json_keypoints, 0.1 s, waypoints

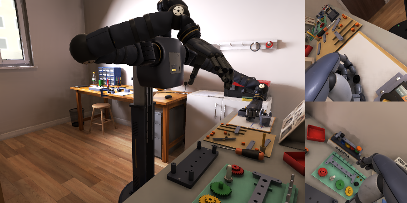R 447 -376 314, 0 0 -100, 100 0 0, 96, tips 15 -12 123, 21 106 124, 4 106 125, -13 107 122, -28 104 102. L 475 325 6, -1 -4 -100, 17 98 -4, 15, tips 17 -26 106, 17 -68 108, 7 -44 74, -10 -40 66, -21 -39 60. Base. Camera 646 -942 388, -57 79 -22, 81 59 0
{"right": {"points": [447.5, -376.6, 434.2, 389.4, -376.5, 314.3, 505.4, -376.5, 314.2], "thumb": [15.0, -12.0, 123.1], "index": [21.1, 105.7, 124.2], "middle": [4.0, 106.2, 125.3], "ring": [-12.5, 106.7, 121.6], "little": [-28.1, 104.4, 102.2]}, "left": {"points": [476.2, 329.6, 125.5, 478.0, 342.2, 4.9, 472.1, 307.5, 6.3], "thumb": [17.2, -25.6, 106.3], "index": [17.3, -68.0, 107.8], "middle": [6.6, -43.8, 74.2], "ring": [-10.1, -40.0, 66.2], "little": [-21.3, -38.8, 59.7]}, "base": [0.0, 0.0, 0.000]}

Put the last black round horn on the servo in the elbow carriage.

{"right": {"points": [447.5, -376.4, 434.2, 389.5, -376.4, 314.2, 505.5, -376.5, 314.2], "thumb": [14.9, -11.9, 123.1]}, "left": {"points": [475.9, 328.6, 125.5, 477.5, 338.8, 5.1, 472.7, 311.1, 6.0], "thumb": [17.2, -30.0, 106.3], "index": [17.3, -63.6, 107.8], "middle": [6.6, -43.9, 74.2], "ring": [-10.3, -40.1, 65.3], "little": [-20.7, -38.9, 59.1]}, "base": [0.0, 0.0, 0.001]}
